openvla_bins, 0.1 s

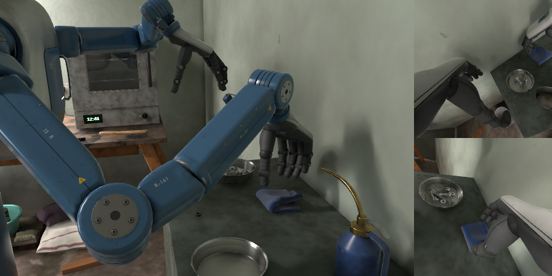R 185 99 945, -6 96 27, 61 -18 77, 86, tips 21 12 177, 29 119 178, 6 119 178, -18 119 173, -39 124 155. L -27 -173 1170, 2 95 30, -98 8 -18, 136, tips 21 15 175, 30 -149 177, 6 -149 178, -18 -150 173, -40 -147 146. Camera 471, -2 -95 -30

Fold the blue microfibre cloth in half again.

129 129 130 127 146 136 147 128 129 128 128 128 128 128 128 128 128 128 128 128 128 128 128 128 128 128 128 128 255 128 128 128 128 128 128 128 128 128 128 128 128 128 128 128
